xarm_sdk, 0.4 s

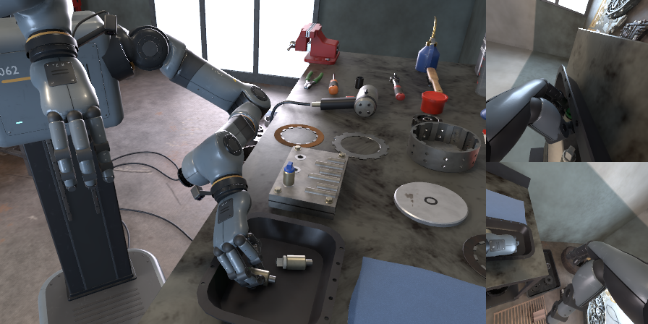R 494 34 254, 0 0 -100, 100 0 0, 96, tips 17 -13 122, 29 106 124, 6 107 125, -18 107 121. L 602 244 22, 51 38 -77, -72 68 -14, 16, tips 18 -29 123, 25 -63 125, 6 -61 124, -14 -42 57. Camera 1045 9 556, -77 37 -53, 43 90 0
right.set_servo_cartesian([493.5, 33.6, 254.0, 180.0, 0.0, 90.0])
right.set_gripper_position(850)
right.move_thumb(16.8, -12.7, 121.9)
right.move_index(29.1, 105.9, 123.5)
right.move_middle(5.6, 107.0, 124.6)
right.move_ring(-18.0, 106.8, 121.1)
left.set_servo_cartesian([601.8, 244.3, 22.3, -170.0, 38.3, -127.4])
left.set_gripper_position(145)
left.move_thumb(17.6, -29.2, 123.5)
left.move_index(24.9, -62.9, 125.0)
left.move_middle(5.6, -61.2, 124.3)
left.move_ring(-13.5, -42.4, 57.0)

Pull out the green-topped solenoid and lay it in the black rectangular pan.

right.set_servo_cartesian([494.2, 33.7, 253.8, 180.0, 0.0, 90.0])
left.set_servo_cartesian([602.1, 244.9, 19.1, -170.3, 37.8, -127.5])
left.set_gripper_position(163)
left.move_thumb(17.3, -27.5, 123.6)
left.move_index(24.9, -64.5, 125.0)
left.move_middle(5.6, -63.0, 124.4)
left.move_ring(-13.3, -41.6, 57.5)
